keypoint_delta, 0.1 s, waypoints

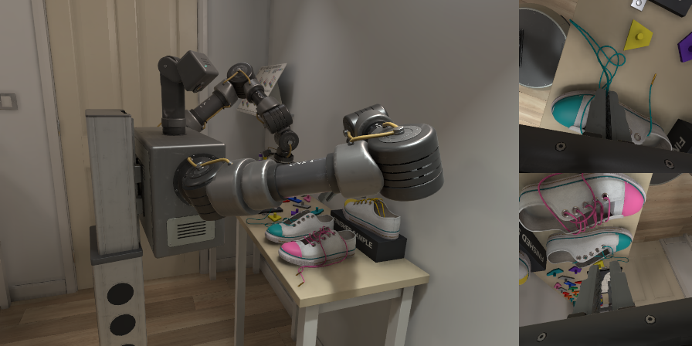R 200 293 895, -30 81 51, -87 -1 -49, 12. L 83 369 1140, -7 99 10, 88 1 48, 2. Base. Camera 507, 1 25 97, 100 -4 0

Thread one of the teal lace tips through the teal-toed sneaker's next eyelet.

R499500500501499500501499500 L534537474476491537484491541 B500500500
